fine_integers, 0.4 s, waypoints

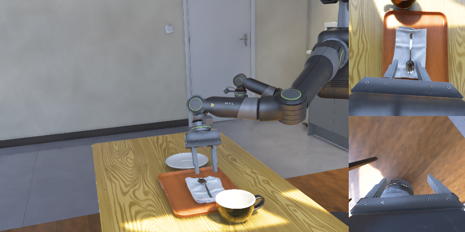R 596 -201 734, 0 0 -100, 0 -100 0, 110. L 356 712 808, -26 32 -91, 77 63 0, 48. Camera -158 1711 1271, 51 -82 -24, -86 -52 -6
59614,-20065,73423,31394,-38,-58,11000,35601,71179,80797,-11755,-24768,-2585,4769

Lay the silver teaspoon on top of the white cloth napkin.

59640,-20044,73429,31402,-38,-42,11000,36878,68419,79241,-12358,-26150,-1621,7419
